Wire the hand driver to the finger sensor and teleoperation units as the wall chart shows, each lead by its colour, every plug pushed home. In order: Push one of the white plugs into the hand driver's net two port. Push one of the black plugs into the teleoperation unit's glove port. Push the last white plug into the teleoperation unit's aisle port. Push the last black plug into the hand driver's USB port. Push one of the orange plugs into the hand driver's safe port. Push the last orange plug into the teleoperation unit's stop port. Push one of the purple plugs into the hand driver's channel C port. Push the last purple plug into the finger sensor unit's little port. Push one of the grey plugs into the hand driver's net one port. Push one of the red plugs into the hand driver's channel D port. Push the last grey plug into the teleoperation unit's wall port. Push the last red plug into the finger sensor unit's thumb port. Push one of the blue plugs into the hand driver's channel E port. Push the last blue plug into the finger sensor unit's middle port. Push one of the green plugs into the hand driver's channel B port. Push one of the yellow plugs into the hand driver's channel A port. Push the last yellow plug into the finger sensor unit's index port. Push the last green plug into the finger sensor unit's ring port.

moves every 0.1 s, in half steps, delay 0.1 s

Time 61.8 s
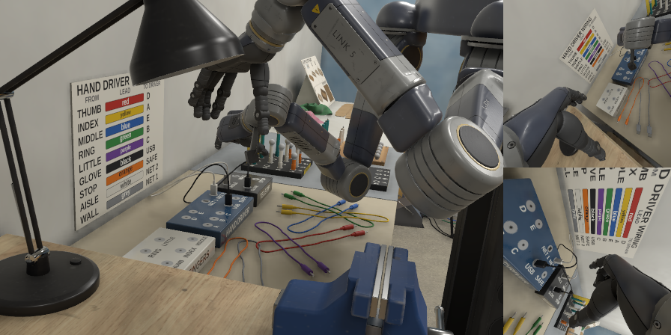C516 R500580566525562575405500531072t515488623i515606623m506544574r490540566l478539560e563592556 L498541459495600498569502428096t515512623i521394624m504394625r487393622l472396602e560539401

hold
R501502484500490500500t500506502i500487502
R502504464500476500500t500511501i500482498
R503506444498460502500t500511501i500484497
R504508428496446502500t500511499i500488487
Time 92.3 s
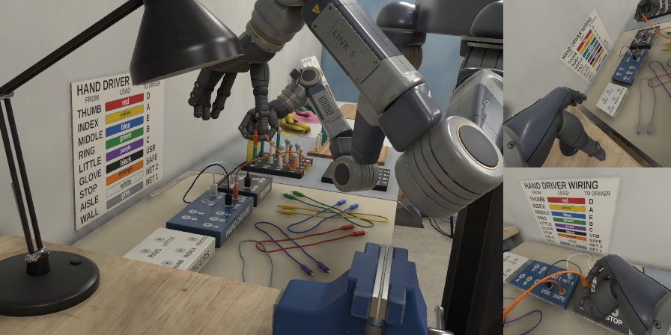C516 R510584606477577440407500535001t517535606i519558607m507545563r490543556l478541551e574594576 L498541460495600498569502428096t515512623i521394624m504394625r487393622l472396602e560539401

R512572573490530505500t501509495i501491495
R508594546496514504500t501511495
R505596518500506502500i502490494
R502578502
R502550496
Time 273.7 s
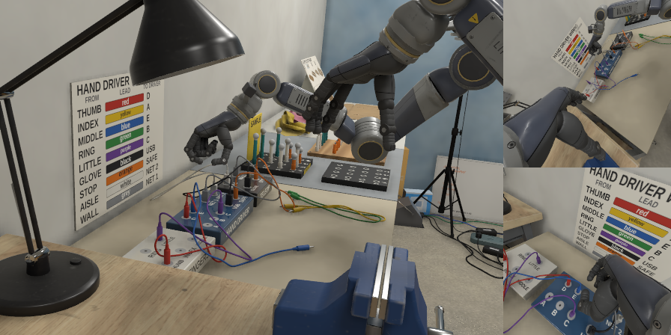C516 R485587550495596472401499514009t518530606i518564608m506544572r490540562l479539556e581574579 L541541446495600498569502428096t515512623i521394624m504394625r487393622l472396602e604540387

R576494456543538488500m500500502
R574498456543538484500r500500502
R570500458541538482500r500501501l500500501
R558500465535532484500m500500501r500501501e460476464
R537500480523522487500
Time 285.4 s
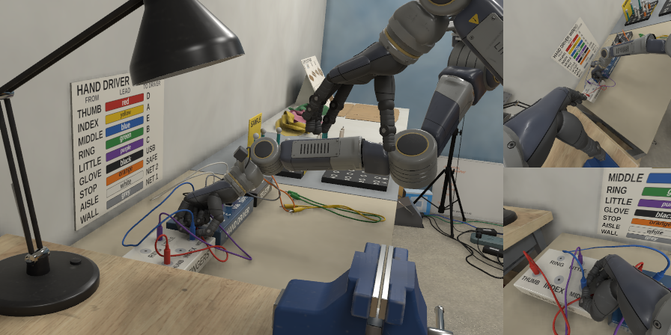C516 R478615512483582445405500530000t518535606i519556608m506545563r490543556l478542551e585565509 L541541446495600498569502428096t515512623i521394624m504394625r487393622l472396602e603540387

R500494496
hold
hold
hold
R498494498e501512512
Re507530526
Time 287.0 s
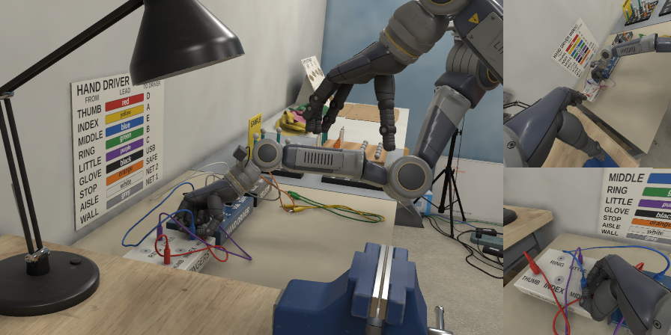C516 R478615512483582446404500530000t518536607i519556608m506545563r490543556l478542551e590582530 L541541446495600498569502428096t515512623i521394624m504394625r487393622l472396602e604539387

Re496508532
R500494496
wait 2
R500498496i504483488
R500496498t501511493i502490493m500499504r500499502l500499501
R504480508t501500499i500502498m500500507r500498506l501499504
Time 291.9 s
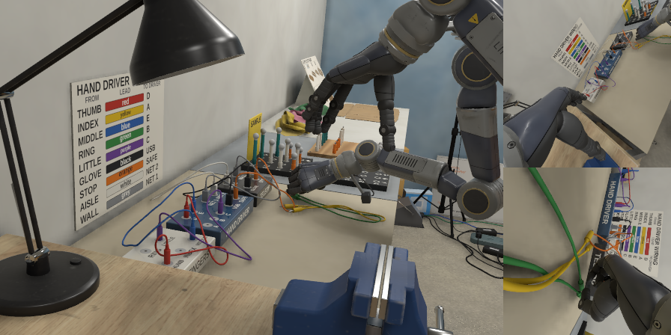C516 R540622612454560566418500443006t518532606i518562607m506544574r490540566l479539559e641594546 L541541446495600498569502428096t515512623i521394624m504394625r487393622l472396602e603540387

R500510502
R502506500
Rt501499501
hold
hold
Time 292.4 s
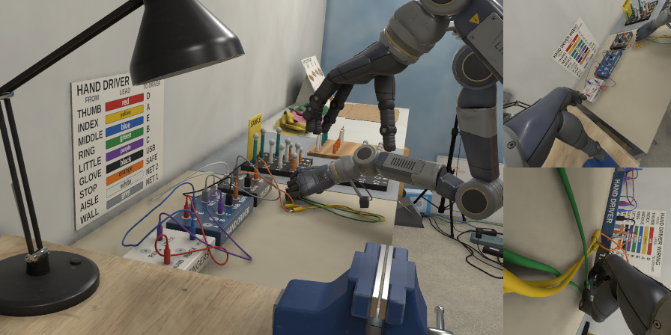C516 R539625613454560566418500443007t516532606i518563607m506544574r490540566l479539560e640594546 L541541446495600498569502428096t515512623i521394624m504394625r487393622l472396602e603539387

hold
Rt503498502
Rt502504501i500496500
Rt501504501
Ri500495500
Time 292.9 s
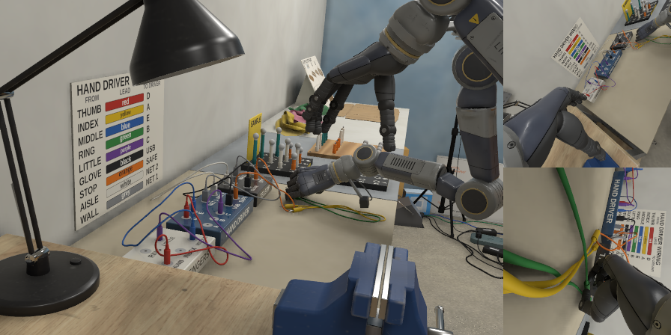C516 R539625613454560566418500443007t517532606i518562608m506544574r490540566l479539560e640595546 L541541446495600498569502428096t515512623i521394624m504394625r487393622l472396602e603540387

Rt501503500i500495500
Ri500498500
Rt502499499i500498499
Rt502504497i501494497m500500498r500500498l500501498
Rt503509495i502490495m500500497r500500497l501500497
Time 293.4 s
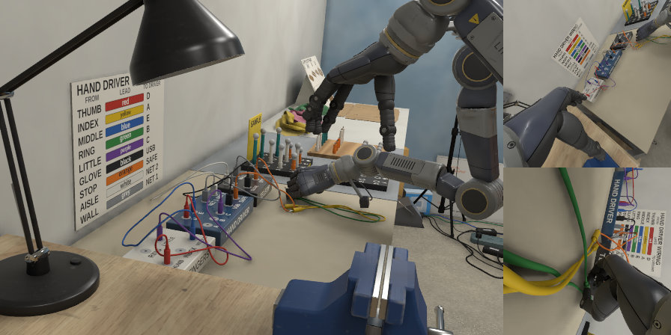C516 R539625613454560566418500443002t516534606i518558608m506544574r490540566l479539560e640595546 L541541446495600498569502428096t515512623i521394624m504394625r487393622l472396602e603540387

Rt503511495i502490494m500500497l501500497
Rm500500497r500500497l501500497
Ri502490494m500500497r500500497
Rm500500497l500500498
Rm500500497r500500497l500500498
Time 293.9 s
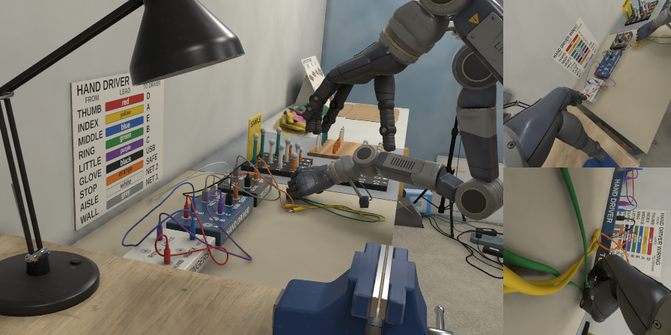C516 R539625613454560566418500443001t516535606i518557608m506544569r490540562l479539556e640595546 L541541446495600498569502428096t515512623i521394624m504394625r487393622l472396602e603540387

R502498500
R502482498i502489494m500500497r500501497l500501498
R503460490498502500500i502490495m500500497l500501498
R502432470496502498500t501507497i501493497r500501498
R499414446490502493500t500505498i501495498m500501498r499501498l500501498
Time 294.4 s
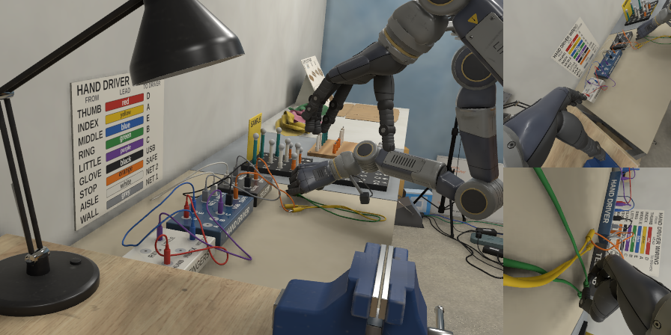C516 R539621612455560566418500443001t518534606i518557608m507544565r491541558l479540553e641594546 L541541446495600498569502428096t515512623i521394624m504394625r487393622l472396602e603540387

R498410428477508485500
R492416417465512478500t500506497i501494497m500501499r499501499l500501499
R485426413457516476500t501507497i501493496r500502499
R475438409453518473500t501509496i501492495
R461454404451518473500i502491495
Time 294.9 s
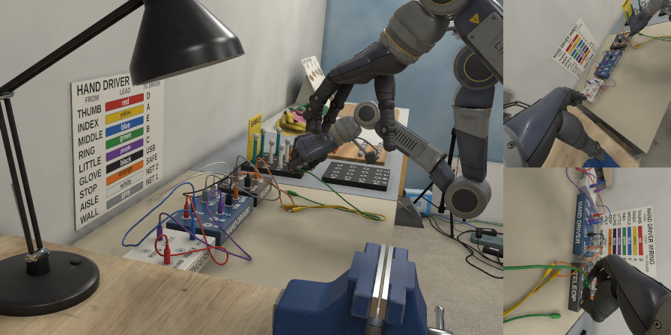C516 R538599591470580551413500450002t517534606i518557608m507545563r490542556l478541551e631596551 L541541446495600498569502428096t515512623i521394624m504394625r487393622l472396602e603539387

R451466403447516475500t501511495i502490494
R447474403445516477500
R445478405445518479500t502511494
R439480411445518481500
R430480420445516483500
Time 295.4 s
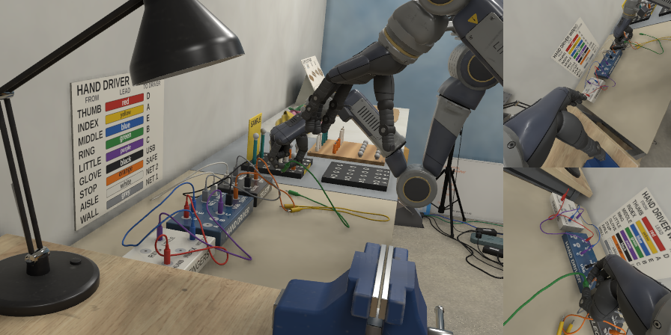C516 R526590563497600509406500465001t517535606i518557608m507545563r490543556l478542551e603592555 L541541446495600498569502428096t515512623i521394624m504394625r487393622l472396602e603539387

R415482433445516485500
R401486449447516487500
R392492466448516491500
R397512478454516494500
R417552485464514496500
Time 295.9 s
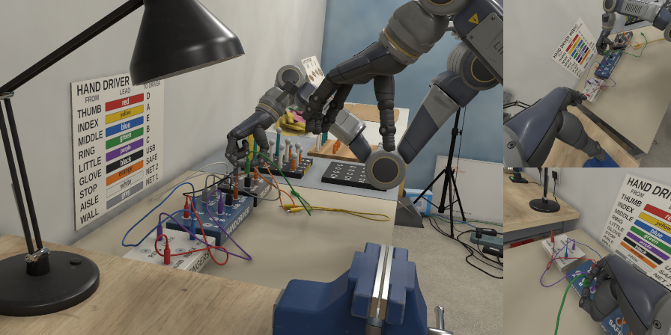C516 R501586544510590458402501479001t518535606i518556608m507545563r490543556l478542551e583581552 L541541446495600498569502428096t515512623i521394624m504394625r487393622l472396602e604539387

R442580491474510499500
R474588499
R496576504498504504500
R504554504
R502530504
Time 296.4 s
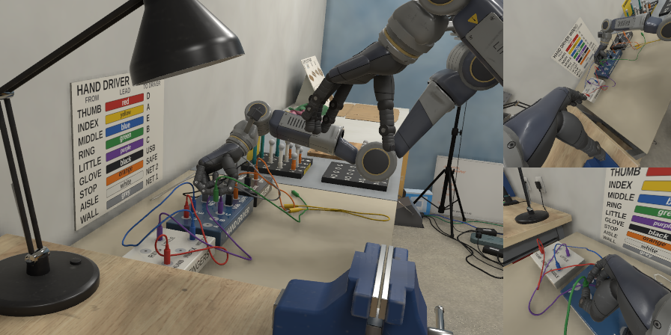C516 R487604540509580440401501486001t518535606i518556608m507545563r490543556l478542551e580579552 L541541446495600498569502428096t515512623i521394624m504394625r487393622l472396602e604540387

R502512502t501509495i502491495
Rt500506497i501494497
hold
hold
hold
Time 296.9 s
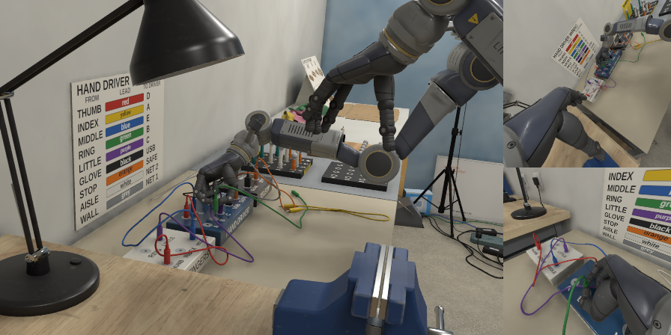C516 R487608540508580441401500486002t518535606i518557608m507545563r490543556l478542551e581580552 L541541446495600498569502428096t515512623i521394624m504394625r487393622l472396602e604539387

hold
R504500500
hold
hold
hold
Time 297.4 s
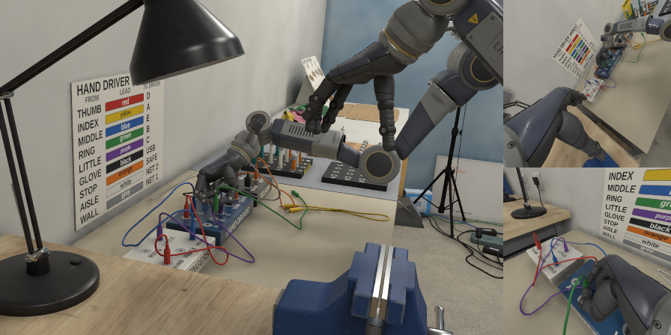C516 R488608540508580441401500486002t518535606i518557608m507545563r490543556l478542551e582580552 L541541446495600498569502428096t515512623i521394624m504394625r487393622l472396602e604539387

R504488500
R508476500
R518466497
R528462492
R541474486
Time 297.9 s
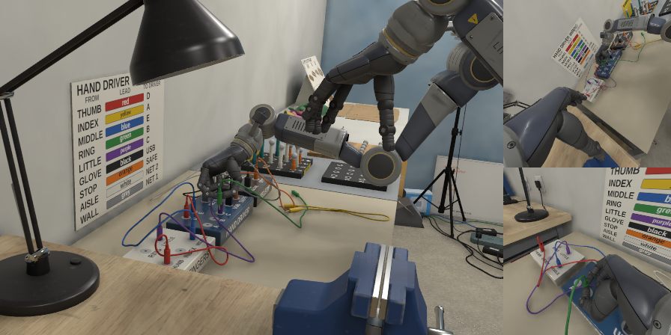C516 R490603540508580441401500487002t518535606i518557608m507545563r490543556l478542551e582581552 L541541446495600498569502428096t515512623i521394624m504394625r487393622l472396602e604539387

R551494485
R543512488t501508496i502492496
R524524493t501509495i502491495
R502522500t501508496i502492496
R484516507t500506498i500494497
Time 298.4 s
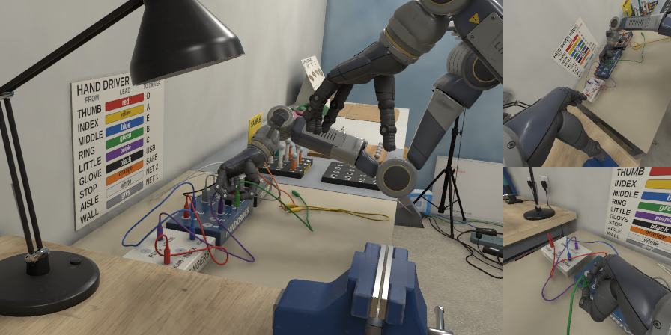C516 R499605537508580441401500487001t518535606i519556608m507545563r490543556l478542551e591587550 L541541446495600498569502428096t515512623i521394624m504394625r487393622l472396602e604539387

R467508512
R457502514
R455500514500500500500t501506497
R457500514
R467500512t501507496i501493496
